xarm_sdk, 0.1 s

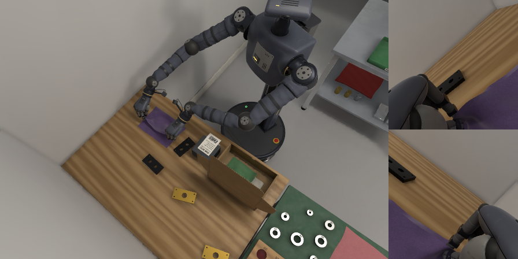R 756 -229 42, 29 21 -93, 86 38 35, 0, tips 13 38 125, 17 50 125, 7 45 63, -10 43 56, -22 42 51. L 691 -30 42, 33 8 -94, -92 -17 -34, 0, tips 16 -40 125, 17 -53 126, 7 -45 63, -10 -43 56, -22 -42 51. Base. Camera 854 600 1386, -20 -40 -89, -84 54 -5
right.set_servo_cartesian([756.1, -228.8, 41.6, 159.4, -3.9, 115.2])
right.set_gripper_position(0)
right.move_thumb(13.5, 37.9, 124.9)
right.move_index(16.8, 50.1, 125.2)
right.move_middle(6.6, 44.8, 62.7)
right.move_ring(-9.8, 42.6, 55.7)
right.move_little(-22.1, 42.0, 51.0)
left.set_servo_cartesian([691.5, -30.3, 42.4, -160.1, 0.8, -79.2])
left.set_gripper_position(0)
left.move_thumb(15.8, -39.9, 125.1)
left.move_index(17.3, -53.2, 126.2)
left.move_middle(6.6, -44.8, 62.5)
left.move_ring(-10.0, -43.2, 55.9)
left.move_little(-21.8, -41.7, 51.1)
base.move(0.0, 0.0, 0.0)

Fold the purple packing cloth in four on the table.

right.set_servo_cartesian([774.7, -222.3, 34.3, 159.7, -3.1, 114.6])
right.set_gripper_position(5)
right.move_thumb(17.0, 55.9, 117.8)
right.move_index(20.3, 32.8, 117.8)
right.move_middle(6.6, 44.8, 62.6)
right.move_ring(-9.9, 42.2, 55.9)
right.move_little(-21.5, 41.4, 51.2)
left.set_servo_cartesian([709.4, -23.4, 35.1, -160.1, 0.7, -79.2])
left.set_gripper_position(5)
left.move_thumb(16.7, -58.5, 118.3)
left.move_index(19.4, -34.3, 118.2)
left.move_ring(-10.2, -43.5, 55.7)
left.move_little(-21.3, -41.3, 51.6)
